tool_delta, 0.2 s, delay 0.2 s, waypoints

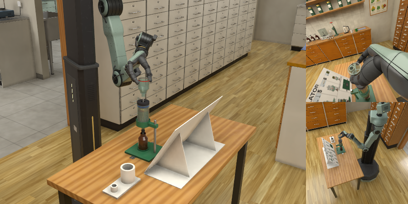R -39 513 1497, 40 66 -64, -85 -1 -53, 29, tips 19 22 149, 20 88 150, 8 54 76, -13 52 68. Base. Camera 884, 1 38 92, 100 -2 0

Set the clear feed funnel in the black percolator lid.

R496502504502501502486t501511499i501491499m500500500r500499500 B500500500
